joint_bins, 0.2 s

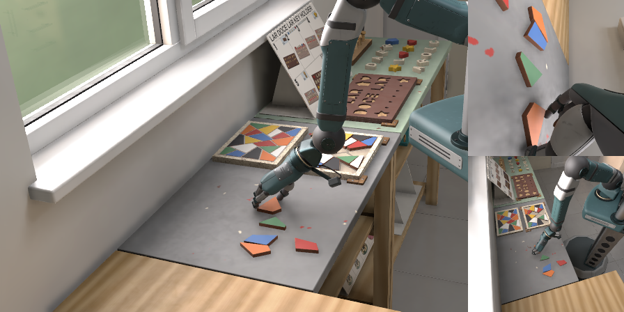R joints -60 56 118 -42 -49, 341 452 16, 56 6 -83, -11 99 0, 34, tips 15 13 124, 15 81 125, 6 44 75. Torso joints 661. Base. Camera -1030 974 866, 85 -28 -44, -34 -94 -8

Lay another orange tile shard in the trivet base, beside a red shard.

126 132 130 115 115 89 128 128 128 128 128 128 128 128 128 128 128 128 128
